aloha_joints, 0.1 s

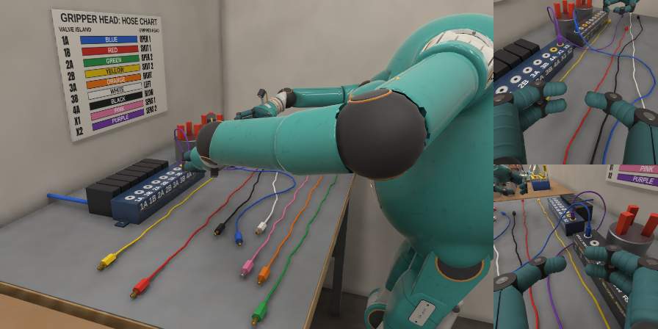R joints 39 56 -33 89 127 -43 17, 543 -157 106, 36 88 -30, 93 -37 5, 20, tips 0 -19 129, 12 18 131, -12 18 131. L joints 31 82 -38 110 133 -29 24, 468 229 112, 44 -77 -46, -88 -48 -3, 20, tips 0 19 129, 12 -18 131, -12 -18 131. Torso joints 486. Base. Camera 97 968 391, 34 -88 -32, -93 -36 -1
[0.548, 1.430, -0.668, 1.918, 2.319, -0.503, 0.428, 0.16, 0.000, 0.019, 0.129, 0.012, -0.018, 0.131, -0.012, -0.018, 0.131, 0.679, 0.981, -0.579, 1.549, 2.224, -0.749, 0.293, 0.16, 0.000, -0.019, 0.129, 0.012, 0.018, 0.131, -0.012, 0.018, 0.131, 0.486, 0.000, 0.000, 0.000]

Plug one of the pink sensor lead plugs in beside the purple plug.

[0.542, 1.564, -0.645, 1.902, 2.322, -0.744, 0.392, 0.17, 0.000, 0.020, 0.130, 0.012, -0.018, 0.131, -0.012, -0.019, 0.130, 0.782, 1.051, -0.627, 1.467, 2.214, -0.998, 0.292, 0.16, 0.000, -0.019, 0.130, 0.012, 0.017, 0.130, -0.012, 0.019, 0.131, 0.486, 0.000, 0.000, 0.000]
